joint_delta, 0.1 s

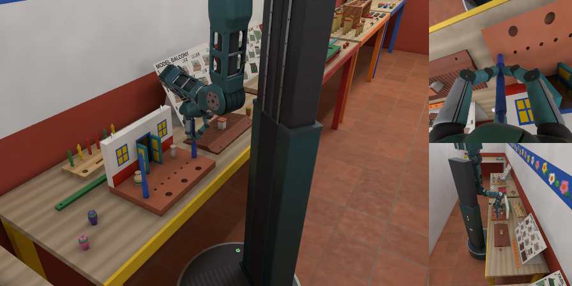R joints 70 -6 99 -36 -112 -68, 103 -236 122, 1 0 -100, 98 -18 1, 9, tips 0 -13 152, 11 6 152, -11 6 152. Torso joints 842. Base. Camera 424 821 774, -30 -79 -53, -94 35 0

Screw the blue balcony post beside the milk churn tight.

R501501501501499497502t500499500i501501500m499501500 B500500500
